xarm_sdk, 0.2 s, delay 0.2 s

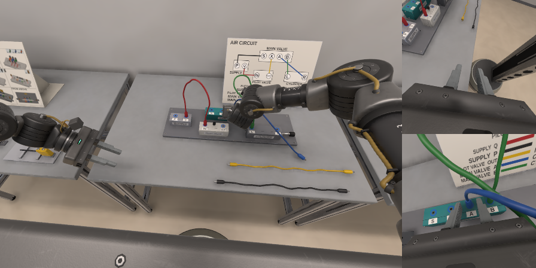R 686 -99 76, 77 0 -64, 0 -100 0, 34. L 365 306 154, 0 -77 -64, -100 -1 0, 34. Base. Head 5 54. Camera 123 6 656, 58 5 -81, 8 -100 0
right.set_servo_cartesian([685.6, -98.5, 76.3, -179.9, -50.1, -0.3])
right.set_gripper_position(266)
left.set_servo_cartesian([364.6, 306.5, 153.6, 179.7, -50.5, -89.3])
left.set_gripper_position(266)
base.move(0.0, 0.0, 0.0)
head.move(4.6, 54.4)

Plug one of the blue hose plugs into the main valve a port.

right.set_servo_cartesian([640.9, -106.3, 139.8, -179.8, -50.2, -0.4])
left.set_servo_cartesian([364.2, 306.4, 153.8, 179.7, -50.5, -89.3])
